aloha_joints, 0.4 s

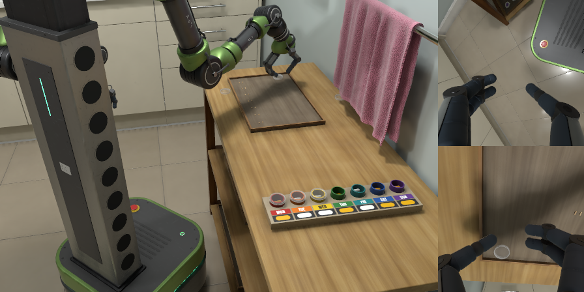R joints 6 13 96 -17 -75 -155, 590 -306 816, -3 0 -100, -84 54 3, 41, tips 0 -30 129, 12 29 131, -12 29 131. L joints 8 -43 123 0 -99 0, 189 237 687, 34 5 -94, -93 -14 -34, 49, tips 0 34 146, 12 -33 147, -12 -33 147. Torso joints 577. Base. Camera -733 -982 1482, 67 49 -55, 58 -81 -3
[0.143, -0.757, 2.145, 0.000, -1.736, 0.004, 0.39, 0.000, 0.034, 0.146, 0.012, -0.033, 0.147, -0.012, -0.033, 0.147, 0.105, 0.230, 1.681, -0.300, -1.306, -2.697, 0.33, 0.000, -0.030, 0.129, 0.012, 0.029, 0.131, -0.012, 0.029, 0.131, 0.577, 0.000, 0.000, 0.000]

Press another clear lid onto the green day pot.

[0.143, -0.758, 2.146, 0.000, -1.735, 0.003, 0.39, 0.000, 0.034, 0.146, 0.012, -0.033, 0.147, -0.012, -0.033, 0.147, 0.019, 0.371, 1.423, -0.294, -1.185, -2.677, 0.33, 0.000, -0.030, 0.129, 0.012, 0.029, 0.130, -0.012, 0.029, 0.131, 0.577, 0.000, 0.000, 0.000]
